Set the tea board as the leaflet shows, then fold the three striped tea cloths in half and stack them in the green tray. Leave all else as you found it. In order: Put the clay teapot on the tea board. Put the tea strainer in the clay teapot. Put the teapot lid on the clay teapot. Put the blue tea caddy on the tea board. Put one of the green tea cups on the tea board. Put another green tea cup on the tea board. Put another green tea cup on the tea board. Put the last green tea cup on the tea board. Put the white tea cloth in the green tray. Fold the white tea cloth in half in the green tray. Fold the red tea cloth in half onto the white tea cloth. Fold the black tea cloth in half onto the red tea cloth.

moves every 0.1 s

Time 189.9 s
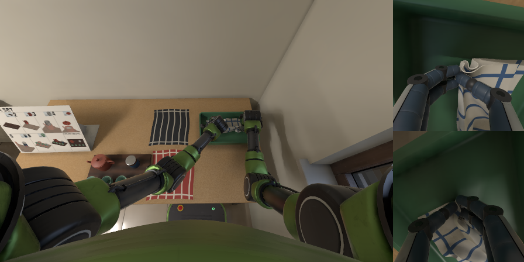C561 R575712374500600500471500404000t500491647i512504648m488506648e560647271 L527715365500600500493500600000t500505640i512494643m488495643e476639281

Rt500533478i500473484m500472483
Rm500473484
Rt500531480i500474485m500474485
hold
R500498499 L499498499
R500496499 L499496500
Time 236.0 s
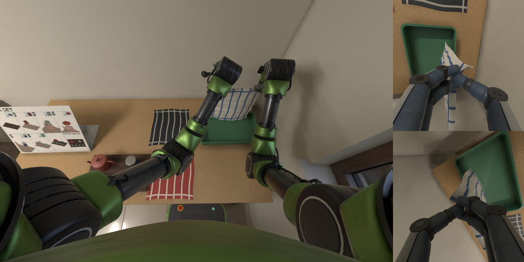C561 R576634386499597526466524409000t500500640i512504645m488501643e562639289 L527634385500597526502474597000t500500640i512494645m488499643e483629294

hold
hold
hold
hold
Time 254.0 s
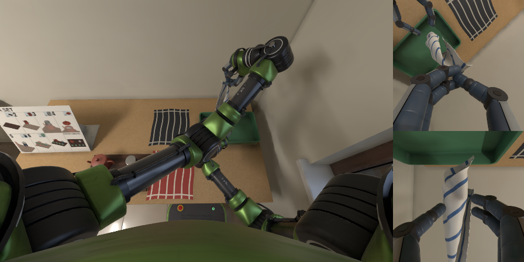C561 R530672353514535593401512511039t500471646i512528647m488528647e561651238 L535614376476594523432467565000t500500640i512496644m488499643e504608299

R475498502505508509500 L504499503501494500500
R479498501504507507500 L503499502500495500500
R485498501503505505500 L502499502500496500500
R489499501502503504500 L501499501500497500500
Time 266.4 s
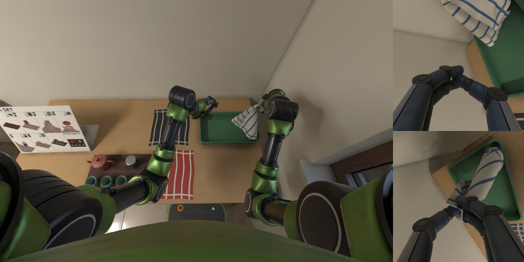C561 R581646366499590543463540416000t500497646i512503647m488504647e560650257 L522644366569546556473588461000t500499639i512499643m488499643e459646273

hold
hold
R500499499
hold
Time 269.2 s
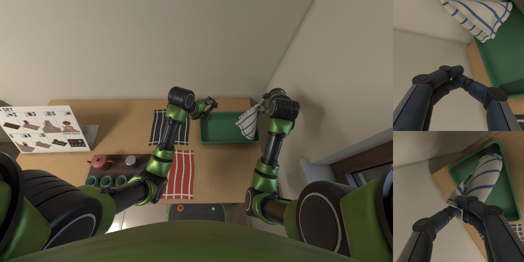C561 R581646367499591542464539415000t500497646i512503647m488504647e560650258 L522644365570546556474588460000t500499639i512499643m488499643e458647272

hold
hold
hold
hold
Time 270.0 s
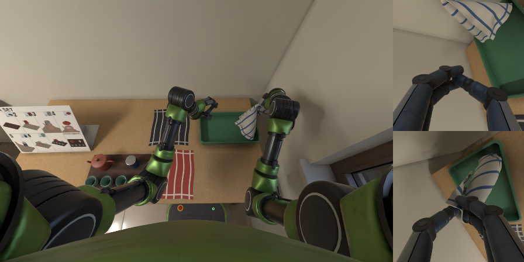C561 R581646367499591542464539415000t500497646i512503647m488504647e560650258 L522644365570546556474588460000t500499639i512499643m488499643e458647272

hold
hold
hold
hold
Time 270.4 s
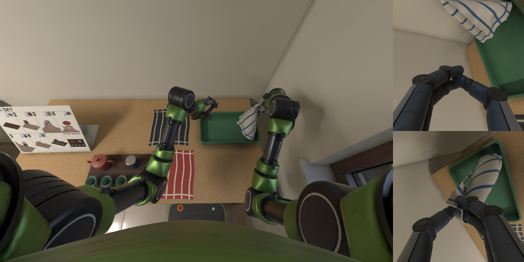C561 R581646367499591542464539415000t500497646i512503647m488504647e560650258 L522644365570546556474588460000t500499639i512499643m488499643e458647272

hold
hold
hold
hold
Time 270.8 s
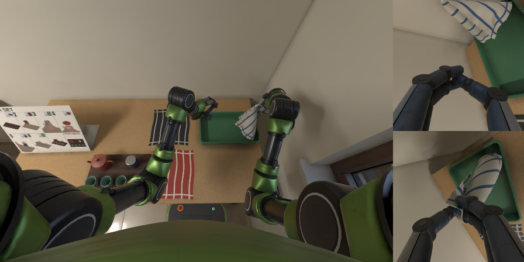C561 R581646367499591542464539415000t500497646i512503647m488504647e560650258 L522644365570546556474588460000t500499639i512499643m488499643e458647272

hold
hold
hold
hold
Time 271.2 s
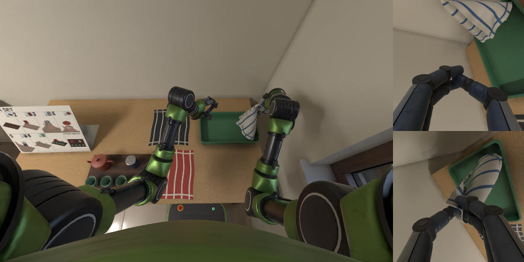C561 R581646367499591542464539415000t500497646i512503647m488504647e560650258 L522644365570546556474588460000t500499639i512499643m488499643e458647272

hold
hold
hold
hold
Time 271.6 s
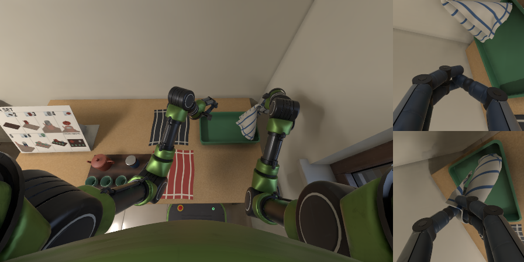C561 R581646367499591542464539415000t500497646i512503647m488504647e560650258 L522644365570546556474588460000t500499639i512499643m488499643e458647272

hold
hold
hold
hold
L499500499501501500500
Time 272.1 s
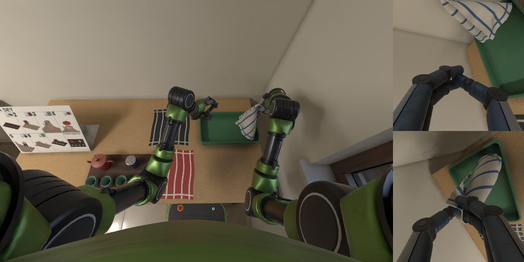C561 R581646367499591542464539415000t500497646i512503647m488504647e560650258 L522644365570546556474588460000t500499639i512499643m488499643e458647272

R499498499 L499500499503503501500t500486492i500513493m500514493
R499497499 L499501499505505503500m500513493
R498496499 L498502499508507505500t500485491i500514492m500514492
R498495499 L498503499510509506500t500491495i500509495m500509495
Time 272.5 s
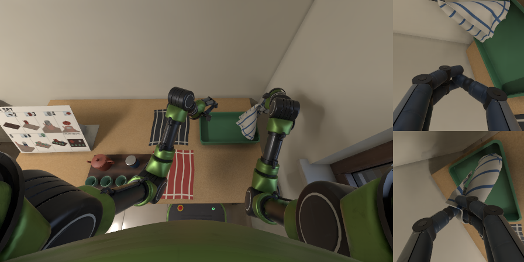C561 R581645367499591542464539415000t500497646i512503647m488504647e560650258 L521645365571545554470589465000t500499640i512499644m488499643e458647272

R498494499 L497504499513511507500t500503502i500498500m500498500
R498493499 L497504500515513508500t500512506i500491503m500491503
R498493499 L497504500516515510500t500514506i500490503m500490503
R498493500 L497504500517515510500i500492502
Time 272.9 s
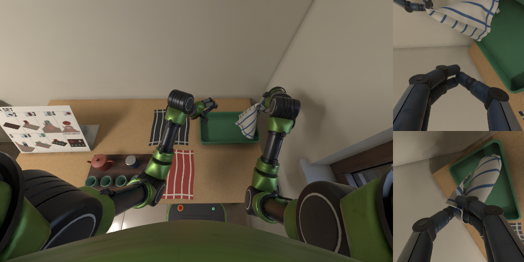C561 R581643367499591542464539415000t500497646i512503647m488504647e560650259 L521646365574543551459590484000t500507644i512492646m488492646e457647270

R498492500 L496505499517515511500t500507502i500494501m500494501
R498492500 L497505499517515510500t500503500i500497500m500497500
R498492499 L497505499517515510500t500503500i500497500m500497500
R498493499 L497505499517515510500
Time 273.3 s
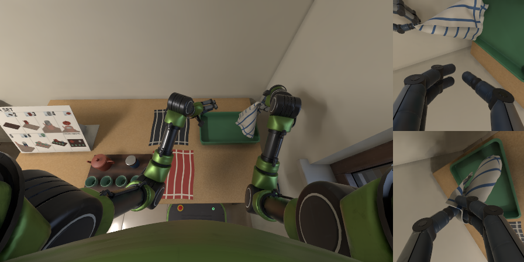C561 R580641367500591542464539415000t500497646i512503647m488504647e561650261 L520648365578543546448585509011t500515646i512486647m488486646e456648267

R498493499 L497505499517515510500t500502500i500498500m500498500
R498493499 L498505500517515510500
R498493499 L499504500517515510500t500502500i500498500m500498500
R498493500 L500505500517515510500i500498500m500498500
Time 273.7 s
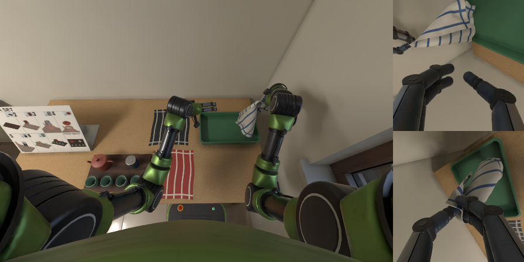C561 R580639367500591542464539416000t500497646i512503647m488504647e561650262 L520650366580544540442574533015t500517646i512485647m488484647e455649265

R498493500 L501505500518515510500t500503500i500497500m500497500
R498493500 L502506500518515510500i500498500m500498500
R498493499 L503507501518515509500i500498500m500498500
R498494499 L506509501518515506500
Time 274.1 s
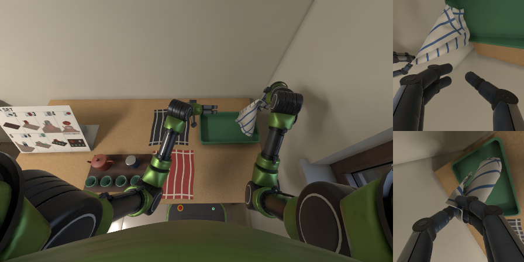C561 R579637367499591542464539416000t500497646i512503647m488504647e561649264 L520652366582546535442559557021t500519646i512482647m488482647e454649263

R498494499 L509511503519515504500t500501500i500499500m500499500
R498493499 L514513503519516502500i500499500m500499500
R498493500 L517514504520516502500t500502500i500498500m500499500
R498493500 L519514504520516502500m500499500
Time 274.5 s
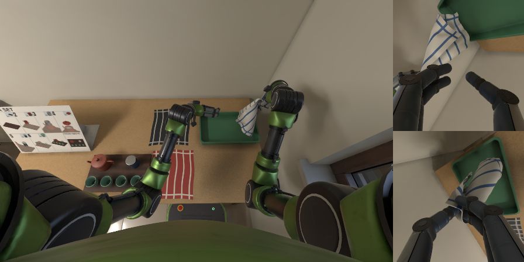C561 R579635367499591542464539415000t500497646i512503647m488504647e561649265 L525656367585543529452543577023t500521646i512481647m488481647e454650261

R498493500 L520514505520515502500m500498500
R498494499 L520514505520515502500
R498494499 L521514505520515501500t500501500i500499500
R498494499 L520514505520515501500
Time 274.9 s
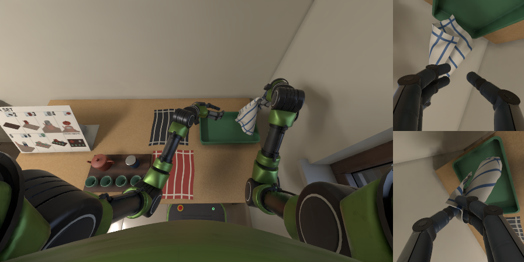C561 R578634367499591542464539415000t500497646i512503647m488504647e561648266 L532661369589539523467523591026t500522646i512479647m488479647e454650262

R498494499 L520514505519515501500t500501500i500499500m500499500
R498494499 L520513505519515502500i500499500
R498495499 L519513505518514502500t500501500i500499500m500499500
R498495500 L517512504516513502500m500499500
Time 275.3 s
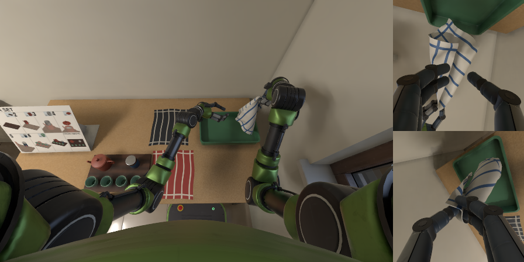C561 R578632368500591542464539415000t500497646i512503647m488504647e561648267 L538665370592537515483502599028t500523646i512478647m488478647e456649265

R498495500 L515510504514511501500
L512508503512509501500
R498496499 L510506502510508501500t500501500i500499500
L507504501508506501500
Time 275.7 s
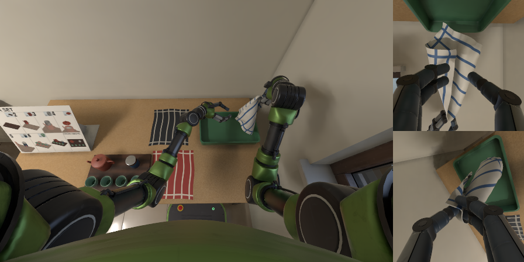C561 R578631368499591542464539415000t500497646i512503647m488504647e561648268 L543668372593537510494488599029t500523646i512478647m488478647e458647269

R499497499 L505503500506504501500
L502501500504502500500
hold
hold
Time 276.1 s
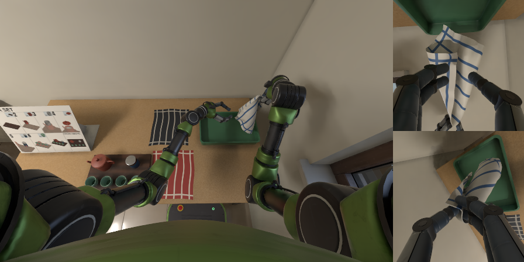C561 R577630368499591542464539415000t500497646i512503647m488504647e561648269 L544669372593537508498483598030t500524646i512477647m488478647e458647271

hold
hold
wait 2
L500500499499501500500
L500500499497501500500t500501500i500499500m500499500
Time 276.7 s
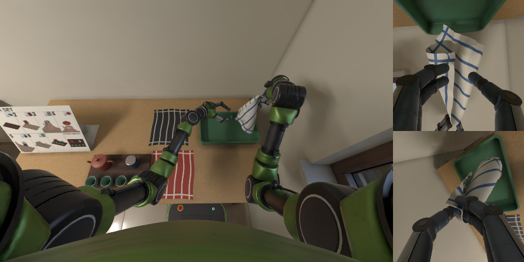C561 R577630368499591542464539415000t500497646i512503647m488504647e561648269 L544669372593537508499483599030t500524646i512477647m488478647e458647271

L501500500494501500500
L501501500492501500500i500498500m500498500
L502501501490502500500
L503501501488503500500t500502500m500498500
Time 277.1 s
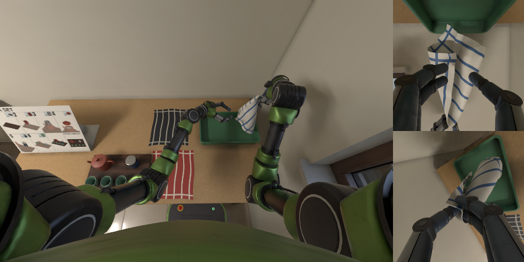C561 R577630368499591542464539415000t500497646i512503647m488504647e561648269 L545670372593537503500492600033t500525646i512475647m488476647e459646273

L504501502485504500500
L504502501484504499500t500502500i500498500m500498500
L504502502483504499500
L504502501483504500500t500501500
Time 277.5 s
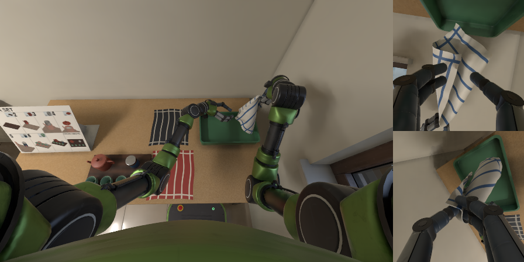C561 R577631368499591542464539415000t500497646i512503647m488504647e561648269 L547671373593535492504510599036t500527646i512474647m488474647e461644279

L506502501484505500500m500499500
L508504501486508500500
L510504501488511500500
L512505501490513500500
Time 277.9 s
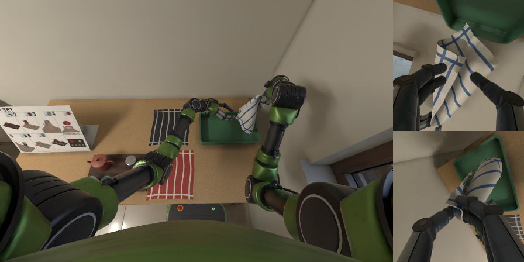C561 R577630368499591542464539415000t500497646i512503647m488504647e561648269 L549672373592533478513525596037t500528646i512473647m488473647e464640287

L514505500492513500500
L515505497493512500500
R499499498 L516504493
L516503490
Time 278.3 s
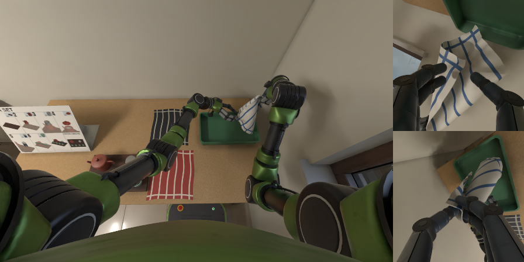C561 R577631368499591542464539415000t500497646i512503647m488504647e561648268 L554674372589531465525532591037t500528646i512473647m488473647e468632297

L514502488
L512501488
L509500489
L507500490
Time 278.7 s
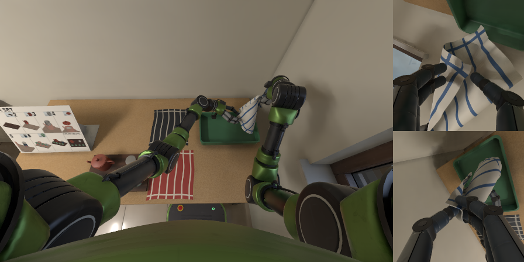C561 R577631367499591542464539415000t500497646i512503647m488504647e561648268 L559675369588531465525533591037t500528646i512473647m488473647e470633296

L505499492
L503500494
hold
hold
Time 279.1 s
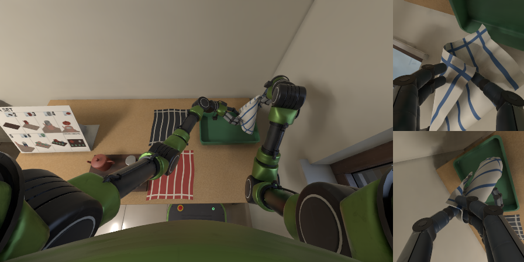C561 R577631367499591542464539415000t500497646i512503647m488504647e561648268 L560675367588531465525532591037t500528646i512473647m488473647e470634294

hold
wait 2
Lt500498500i500502500m500501500
Lt500494500i500506500m500506500
L500498499
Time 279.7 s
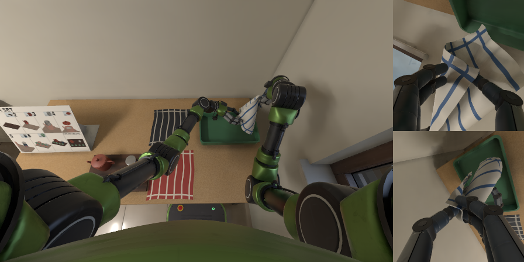C561 R577631367499591542464539415000t500497646i512503647m488504647e561648268 L560675367588531465525532591031t500524646i512476647m488476647e470634294

Lt500494500i500506500m500506500
L501499499t500494500i500506500m500506500
Lt500494500i500506500m500506500
L500499498t500494500i500506500m500506500
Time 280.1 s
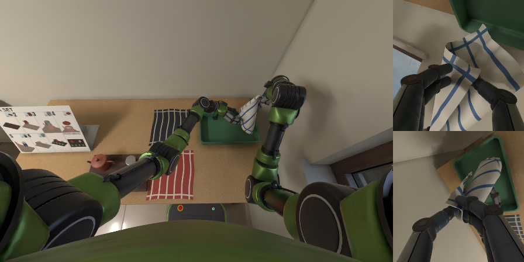C561 R577631367499591542464539415000t500497646i512503647m488504647e561648268 L560675367588531465525532591017t500517646i512483647m488483647e470633294

Lt500494500i500506500m500506500
Lt500494500i500506500m500506500
Lt500494499i500506499m500506499
Lt500494499i500506499m500506499
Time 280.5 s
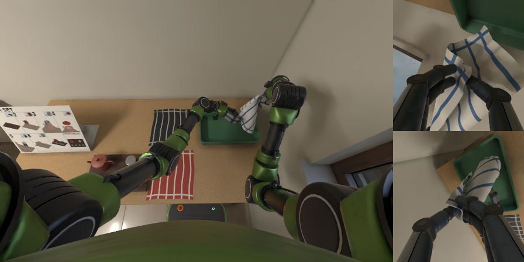C561 R577631367499591542464539415000t500497646i512503647m488504647e561648268 L560675367588531465525532591003t500510646i512490647m488490647e470634294

Lt500494500i500506500m500506500
Lt500495500i500505500
Lt500495500i500505500m500505500
L497498499502500501500t500494499i500506499m500506499
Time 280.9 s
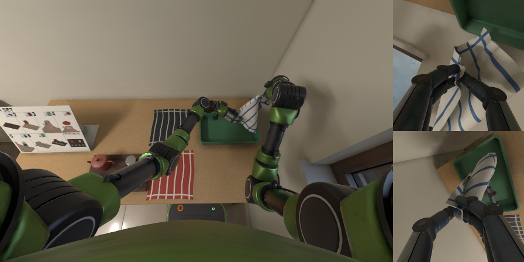C561 R577631367499591542464539415000t500497646i512503647m488504647e561648268 L560675367588531465525532591000t500507647i512494648m488493648e470634294

R499500499 L496497499504499502500t500496499i500504499m500505499
L493495499506498504500t500487493i500511495m500511495
R499501499 L491493498509497506500t500475486i500520490m500520490
R500501499 L489492498511496507500t500468477i500527484m500526484
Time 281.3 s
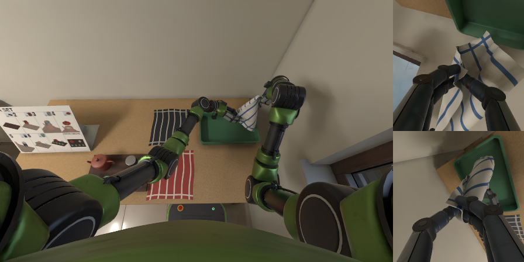C561 R577631368499591542464539415000t500497646i512503647m488504647e561648268 L558674367587538469522527594000t500505646i512495647m488495647e469636291

R500502499 L487490498514496509500t500469478m500526485
R500503499 L485489497515495510500t500470479
R500503500 L484488497516495510500
R500503500 L484488497517494510500
